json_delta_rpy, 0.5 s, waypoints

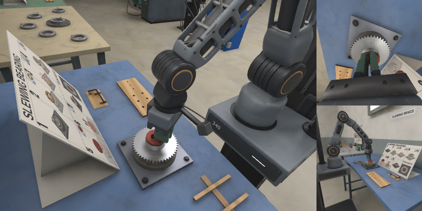R 423 -47 102, 0 0 -100, 89 46 0, 9. Base. Camera 652 214 482, -47 -61 -63, -83 55 8

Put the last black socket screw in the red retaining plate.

{"arm": {"position": {"x": -0.1, "y": 0.1, "z": -4.3}, "grip": 0.07}, "base": {"forward": -0.1, "left": 0.0, "turn_left": 0.0}}
